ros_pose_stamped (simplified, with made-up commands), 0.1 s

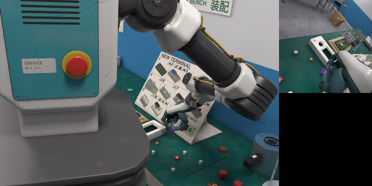R 334 -411 56, 0 -1 -100, 66 75 0, 6, tips 18 32 107, 18 60 108, 7 45 63, -10 42 56, -22 42 51. Base. Camera -532 -32 625, 88 -24 -41, -24 -97 5
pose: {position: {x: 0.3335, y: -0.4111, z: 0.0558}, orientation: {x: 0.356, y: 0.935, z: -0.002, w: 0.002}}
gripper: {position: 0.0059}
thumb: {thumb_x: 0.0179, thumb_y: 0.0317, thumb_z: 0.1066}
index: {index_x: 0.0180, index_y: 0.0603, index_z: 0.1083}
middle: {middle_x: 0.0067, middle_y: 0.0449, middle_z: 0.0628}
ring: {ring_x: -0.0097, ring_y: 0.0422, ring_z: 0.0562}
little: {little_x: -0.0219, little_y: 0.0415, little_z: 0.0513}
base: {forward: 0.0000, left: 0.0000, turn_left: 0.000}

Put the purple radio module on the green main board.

pose: {position: {x: 0.3358, y: -0.4103, z: 0.0565}, orientation: {x: 0.340, y: 0.940, z: -0.003, w: 0.002}}
gripper: {position: 0.0000}
thumb: {thumb_x: 0.0178, thumb_y: 0.0364, thumb_z: 0.1040}
index: {index_x: 0.0191, index_y: 0.0535, index_z: 0.1045}
middle: {middle_x: 0.0067, middle_y: 0.0449, middle_z: 0.0627}
ring: {ring_x: -0.0099, ring_y: 0.0417, ring_z: 0.0568}
little: {little_x: -0.0213, little_y: 0.0407, little_z: 0.0519}
base: {forward: -0.0001, left: 0.0000, turn_left: 0.000}
